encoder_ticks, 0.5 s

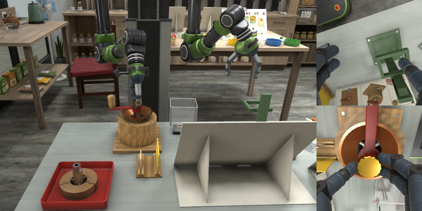R joints -27 -2 120 -13 -79 -162, 459 -56 922, 0 0 -100, -99 -11 0, 27, tips 0 -24 145, 12 21 146, -12 20 147. L joints 21 -7 139 -28 -101 -147, 364 381 999, 0 -1 -100, 40 92 -1, 92, tips 0 55 146, 12 -54 147, -12 -54 147. Torso joints 656. Base. Camera 1419 -37 1356, -90 6 -43, 6 100 1
1742,2022,3410,1900,1144,210,27,0,-24,145,12,21,146,-12,20,147,2285,1971,3631,1735,901,372,92,0,55,146,12,-54,147,-12,-54,147,656,0,0,2048

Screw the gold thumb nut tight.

1691,2059,3371,1693,1013,530,12,0,-11,141,12,13,144,-12,11,144,2285,1971,3631,1735,901,372,92,0,54,146,12,-54,147,-12,-54,147,656,0,0,2048
